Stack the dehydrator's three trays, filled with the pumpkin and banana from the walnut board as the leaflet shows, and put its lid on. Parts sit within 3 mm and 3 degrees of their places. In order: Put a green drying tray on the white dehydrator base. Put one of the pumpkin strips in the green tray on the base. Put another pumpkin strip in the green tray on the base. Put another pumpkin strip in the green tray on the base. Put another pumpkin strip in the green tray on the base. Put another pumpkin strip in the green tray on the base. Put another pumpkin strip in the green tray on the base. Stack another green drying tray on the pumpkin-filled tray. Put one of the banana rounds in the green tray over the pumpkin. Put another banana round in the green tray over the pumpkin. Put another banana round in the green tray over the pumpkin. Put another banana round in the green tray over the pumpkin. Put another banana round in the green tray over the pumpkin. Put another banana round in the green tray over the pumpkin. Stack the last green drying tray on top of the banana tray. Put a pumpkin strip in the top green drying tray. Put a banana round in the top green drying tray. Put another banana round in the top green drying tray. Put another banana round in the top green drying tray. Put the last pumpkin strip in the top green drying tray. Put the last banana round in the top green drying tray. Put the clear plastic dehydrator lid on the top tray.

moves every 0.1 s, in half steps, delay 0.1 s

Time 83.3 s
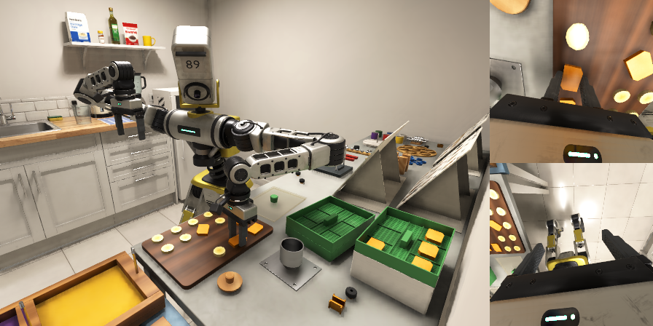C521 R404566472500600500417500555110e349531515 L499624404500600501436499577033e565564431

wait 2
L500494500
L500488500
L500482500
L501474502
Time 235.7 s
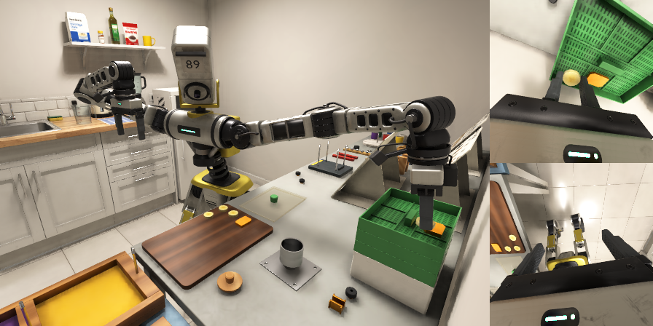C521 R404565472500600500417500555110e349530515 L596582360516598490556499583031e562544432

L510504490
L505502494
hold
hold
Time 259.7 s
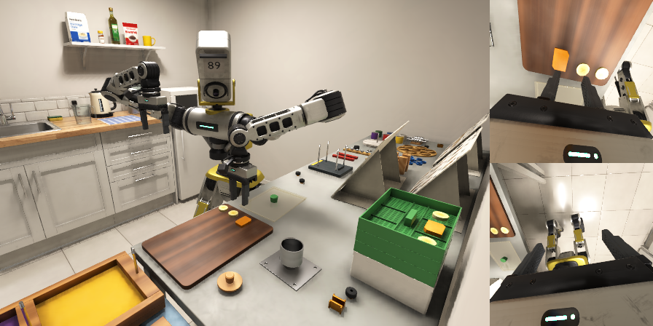C521 R418565494500600500417500555110e364531537 L496613438501600500428500570041e563532446

L483540515
L494536505
L500530500
L501524502
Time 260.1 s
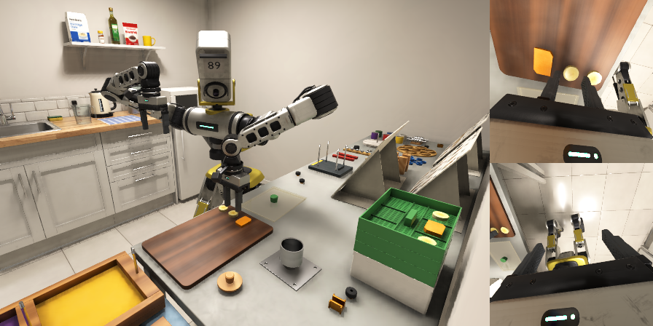C521 R418565494500600500417500555110e364531537 L494620440500600500428500570041e558531442

L500520500
L500516500
L500510500
L500508500
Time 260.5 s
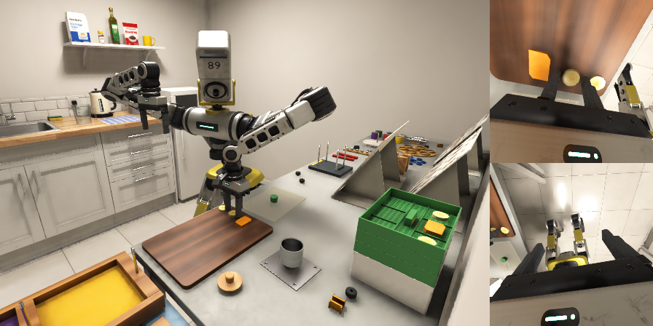C521 R418565494500600500417500555110e364531537 L494624440500600500428500570041e556532440

hold
hold
L500500500500500500495
hold
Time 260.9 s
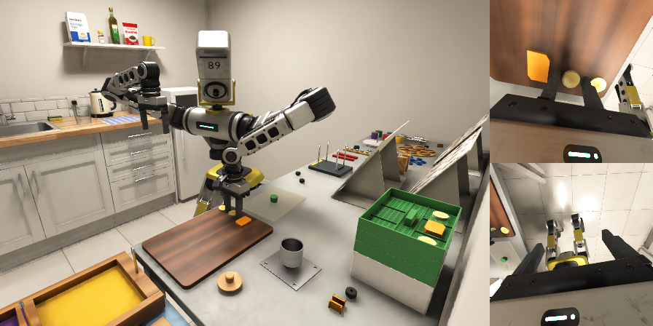C521 R418565494500600500417500555110e364531537 L494625440500600500428500569040e556532440

L500500500500500500495
hold
L500500500500500500495
hold
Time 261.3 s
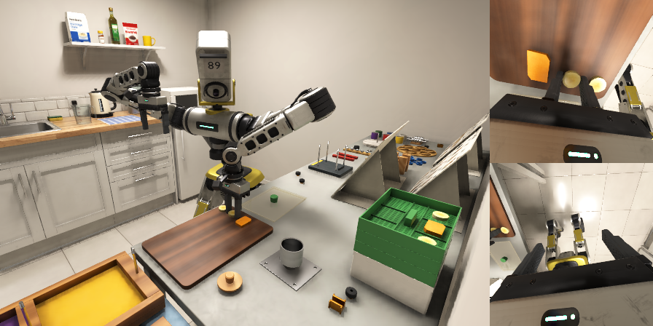C521 R418565494500600500417500555110e364531537 L494625440500600500428500569032e556532440

L500500500500500500495
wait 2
L500496500
L500492500
L500488500
L500482500
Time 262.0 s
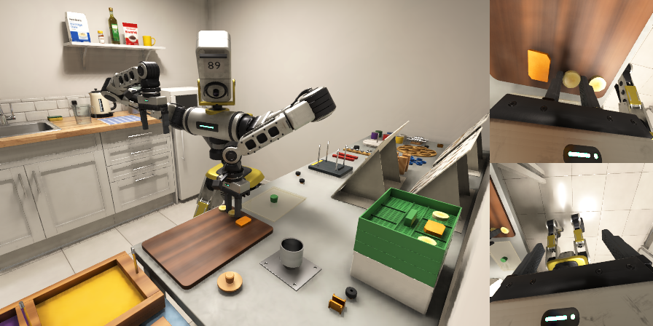C521 R418565494500600500417500555110e364531537 L494623440500600500428500569032e557532441

L500474500
L502468499
L510462490
L520460480
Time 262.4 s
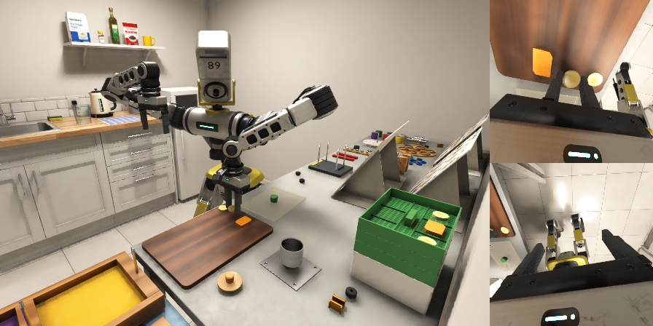C521 R418565494500600500417500555110e364531537 L494617440500600500428500569032e561531444

L533462471
L543464464
L550462456
L558458450
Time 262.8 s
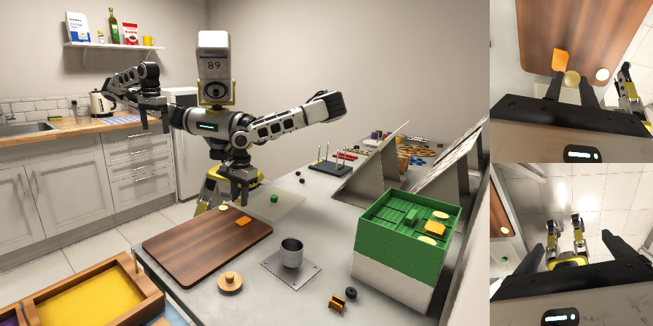C521 R418565494500600500417500555110e364531537 L503608432499600500428499569032e572539451

L562458449e545568521
L563458451e533558518
L564458453e521502529
L567458456
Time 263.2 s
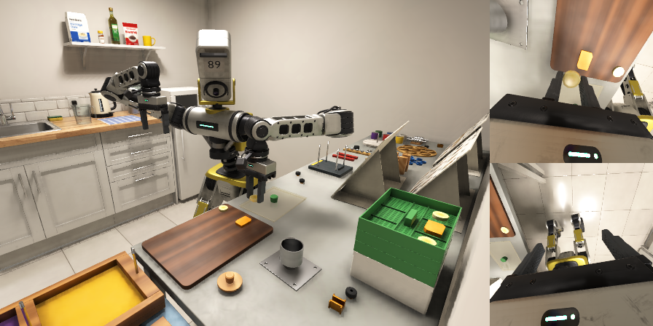C521 R418565494500600500417500555110e364530537 L515600422498600501428499570032e580549456

L570458456
L568462455
L568464455
L568464457499502498500
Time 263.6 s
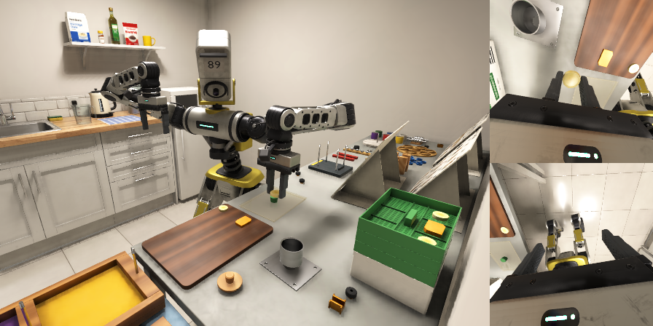C521 R418565494500600500417500555110e364530537 L530591413499600500428499570032e582543462

L571466458
L571470455
L572474452
L572478452e491486494
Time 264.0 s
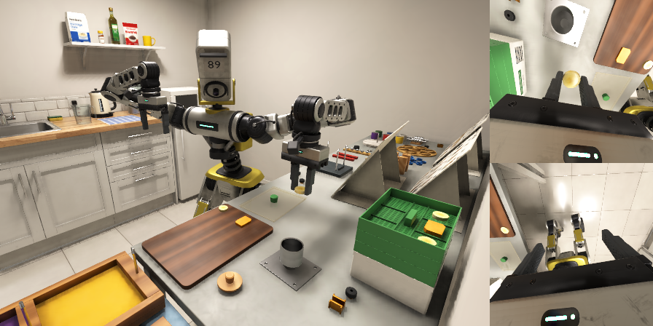C521 R418565494500600500417500555110e364530537 L547583402499600500429499570032e582542463

L570484451e486476491
L569486449
L568494445
L566500444
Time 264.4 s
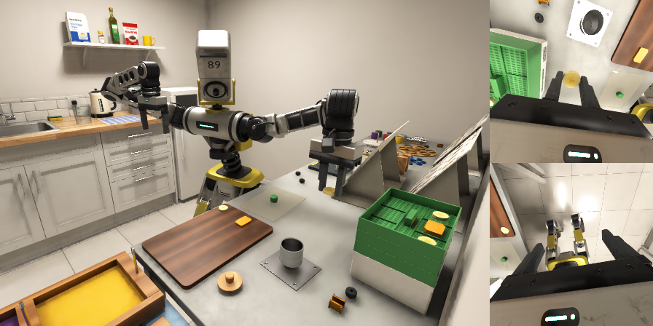C521 R418565494500600500417500555110e364530537 L563580391499600500429499570032e579539459

L561502448
L554502452
L546504458
L537506466
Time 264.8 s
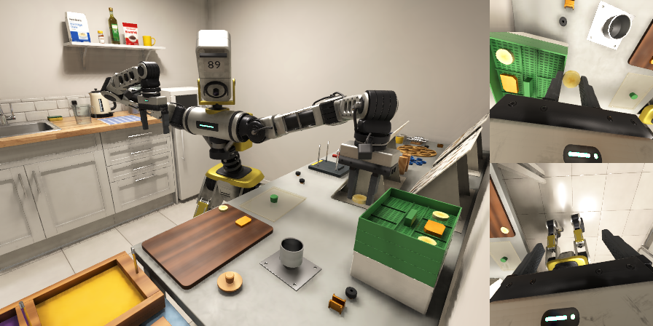C521 R418565494500600500417500555110e364530537 L574580382499600500429499570032e573538451

L528508474
L521510482
L514508489
L510504493
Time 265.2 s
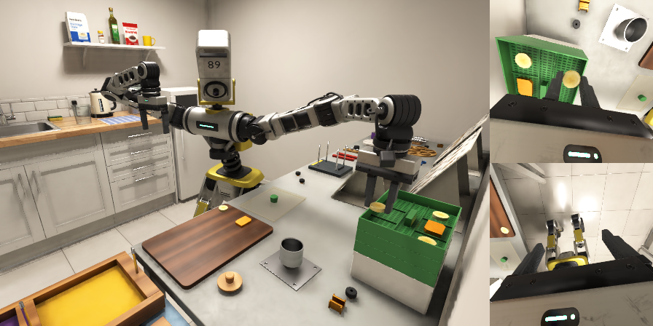C521 R418565494500600500417500555110e364530537 L579582377500600500429500570032e569538447

hold
hold
hold
hold
L500504500
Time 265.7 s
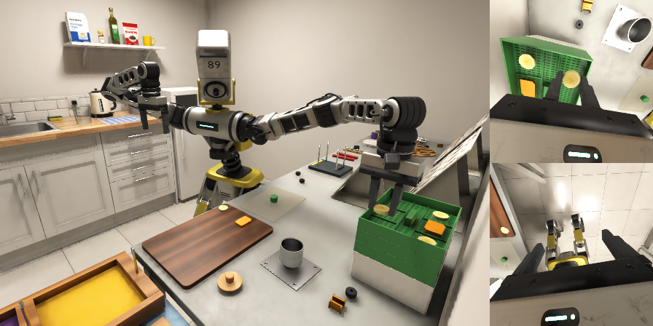C521 R418565494500600500417500555110e364530537 L580582376500600500429500570032e568538446

L500508500
L500514500
L499516498
L499518498
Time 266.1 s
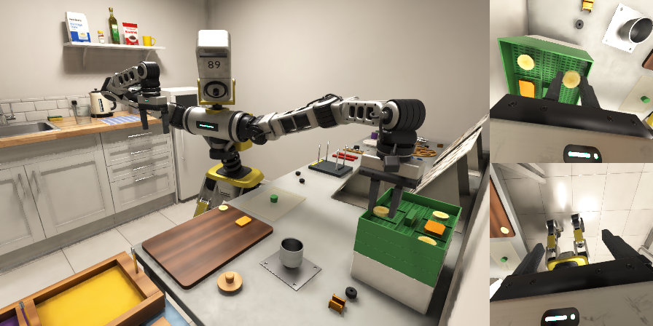C521 R418565494500600500417500555110e364530537 L580585376500600500429500570032e569539447

L500520500
L501520502
L501518502
L500516500
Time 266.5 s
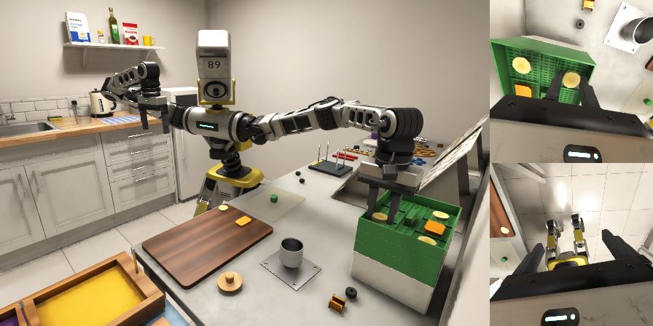C521 R418565494500600500417500555110e364530537 L580589376500600500429500570032e570541447

L500514500
L500510500
L500506500
L500506500
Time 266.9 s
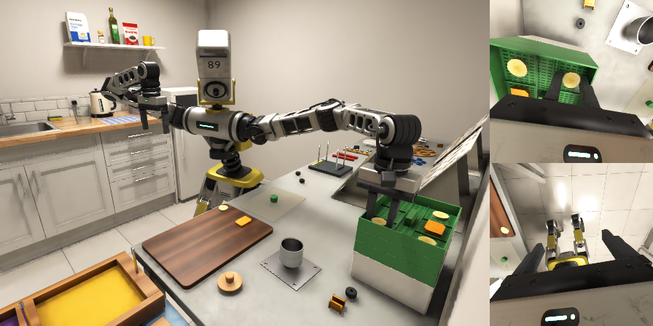C521 R418565494500600500417500555110e364530537 L580591376500600500429500570032e571542447

hold
L500502500
hold
hold
L500500500500500500514
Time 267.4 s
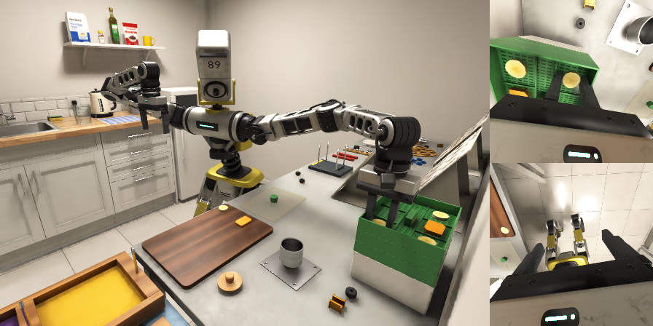C521 R418565494500600500417500555110e364530537 L580592376500600500429500570032e571542447

L500500500500500500504
hold
L500494500
L500490500
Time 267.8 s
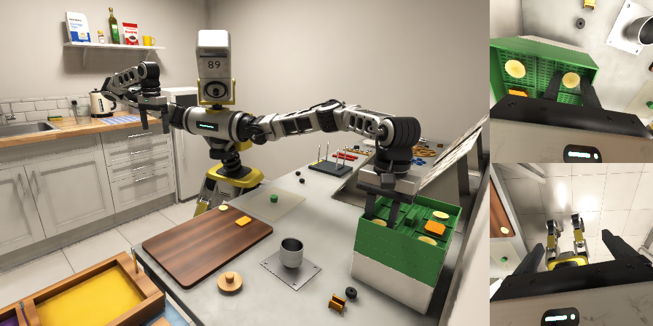C521 R418565494500600500417500555110e364530537 L580592376500600500429500570036e571542447

L500482500
L500476500
L500470500
L500466500
